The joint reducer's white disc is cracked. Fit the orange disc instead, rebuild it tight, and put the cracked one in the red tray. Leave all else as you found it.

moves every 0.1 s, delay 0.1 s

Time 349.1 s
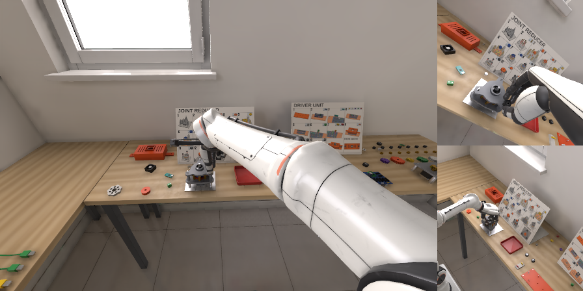C534 R491614381502600501501499600015t522548676i534584678m509585678r486557590l470556581e538536255

Ri498490497r500501496l501501497
Rr500501496l500501497
hold
Rr500501496l500501497
hold
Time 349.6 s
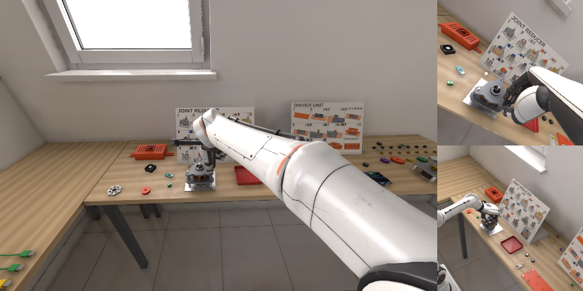C534 R491614381502600501501499600015t522548676i534584678m509584678r486558584l470558576e538536255

Rr499501497l500501497
hold
Rr499502498
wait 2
R500499501
R500499502499500500500
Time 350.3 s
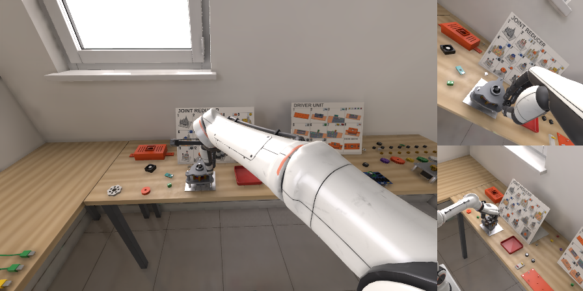C534 R491614381502600501501499600015t522548676i534584678m509584678r485560580l469559572e538536255

R500500501
R501501500499500500500
hold
R501500500
R500500500
hold
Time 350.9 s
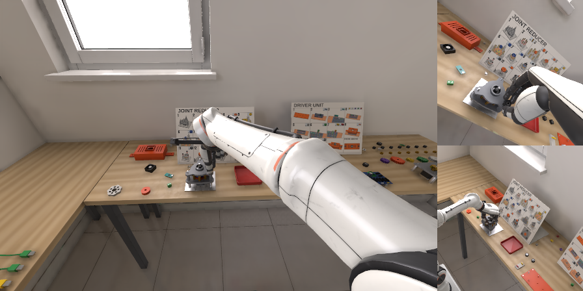C534 R491615381502600500500500600015t522548676i534584678m509584678r485560580l469559572e538536256

R500500499
hold
R501500499
R501501499
hold
R501500500
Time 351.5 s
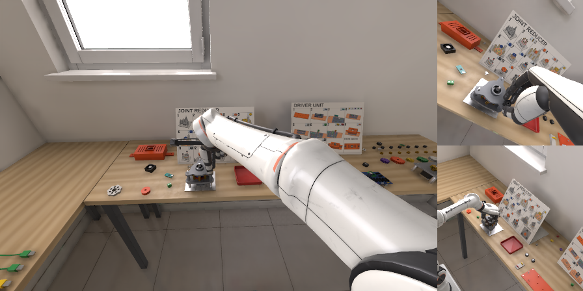C534 R491616381502600500500500600015t522548676i534584678m509584678r485560580l469559572e538536256

R501500500
hold
hold
R501502500500506500500t500516495r500501499
R500504499500513500500
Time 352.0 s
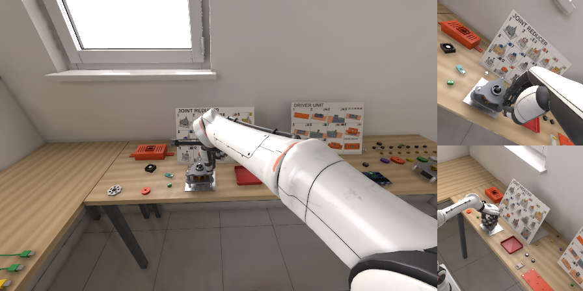C534 R491616381502600500502500600015t522548676i534584678m509584678r485560580l469559572e537536256

R500503499500524500500
R500501499500535499500
R500502499500541499500
R500502499500545499500
R500502499500539499500
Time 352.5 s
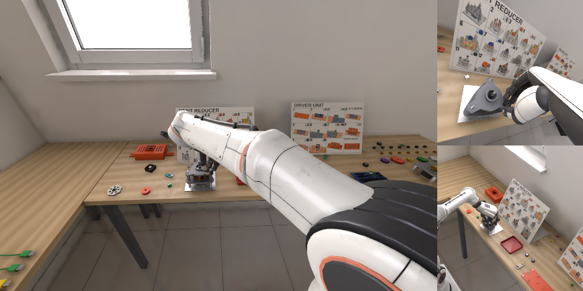C534 R491617381501600500558499582015t520548676i534584678m509585678r486561579l469559572e533536265

R500502499499521499500
R501502499498506499500t503515496m500491496
hold
hold
hold
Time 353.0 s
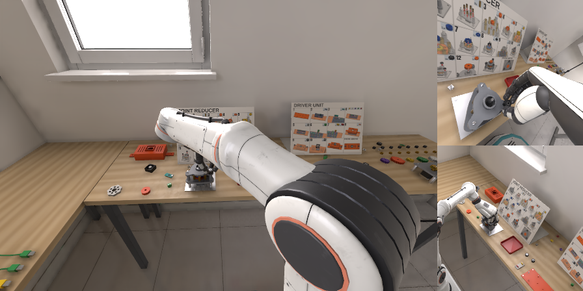C534 R491616382502600500578498562015t521548676i534583678m509585678r486561579l469559572e526537274

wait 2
Rt501508498i499495498m500495498
Rt499500500i500499500m500499500
Rt500499500i500501500m500501500
Rt500498500i500502500m500502500
Rt500498500i500502500m500502500
Rt500497500i500503500m500503500
Rt500493500i499510500m500508500r500500504l501498504
R501499499t501494500i499510499m500507500r500498505l500498504
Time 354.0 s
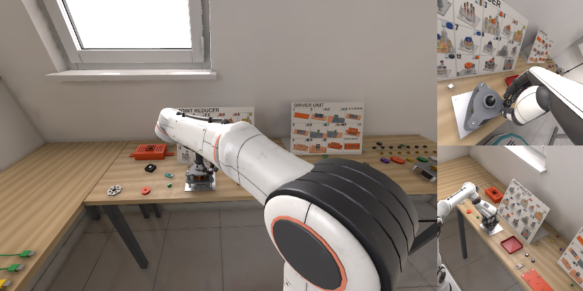C534 R491617381502600499578499563023t521544677i534588679m509589678r486561579l469559572e526537274

Ri500506500m500504500r500497510l501498508
Ri500500499l501498506
R501497499i500498500r500500505l500500504
R501493499r500500503l500500502
R501489500r500500503l500500503
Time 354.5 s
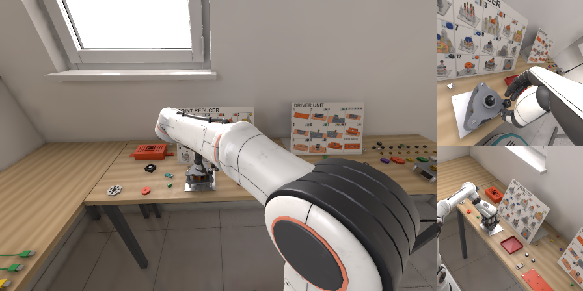C534 R491616381502600499578499563034t521539677i534594678m509594678r486558590l469556581e526537274

R501486500
R508485502500498500500r500499502
R522486507500493500500l501500501
R536490512500488500500
R545495515501485501500
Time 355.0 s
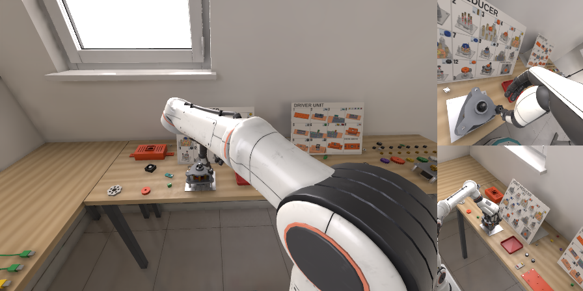C534 R497610383503600499573499568034t521539677i533594678m509594678r486557594l470556584e528537271

R549498517501483501500
R551498517501482501500
R552498517502482500500
R551498517502483500500
R551499517502483500500
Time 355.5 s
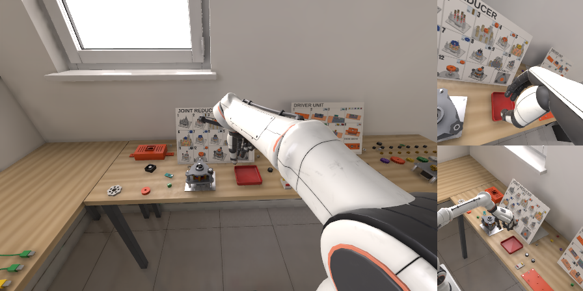C534 R523609392501600499546501589034t521539677i533594678m509594678r486557594l470556584e535535262

R552499518502483500500
R551499517502483500500
R552499517502483500500
R550500517502484500500
R549502516502484500500
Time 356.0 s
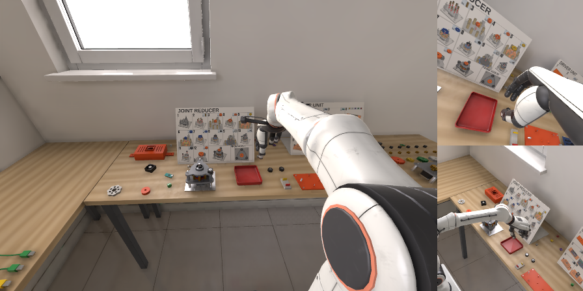C534 R550609402500600499514501599034t521539677i533594678m509594678r486557594l470556584e536536266

R542511514501487500500
R527528509501493500500
R513542504
R505544500
R501538499
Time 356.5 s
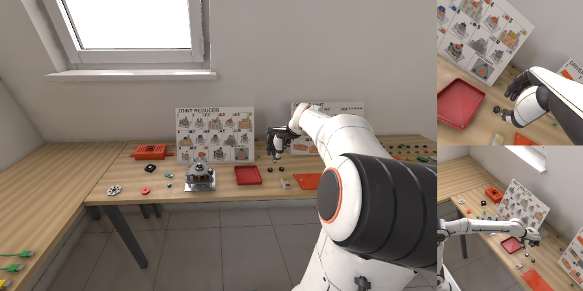C534 R566623407500600499497501600034t521539677i533594678m509594678r486557594l470556584e541538278

R499530499
R499519499
R499509499
hold
hold
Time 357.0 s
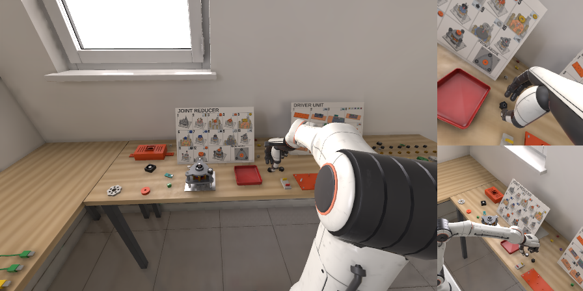C534 R566635407500600500498500600034t521539677i533594678m509594678r486557594l470556584e542538281

hold
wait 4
R501506499
R501512500
R501513501
R500509500
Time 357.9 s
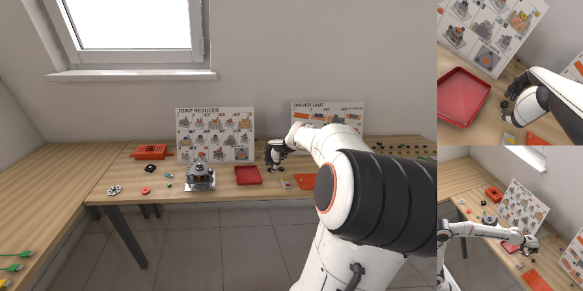C534 R566637407500600500498500600034t521539677i533594678m509594678r486557594l470556584e543539282

R500508499
R500506499
hold
hold
Rt500505500i500495500m500494500
R500500499
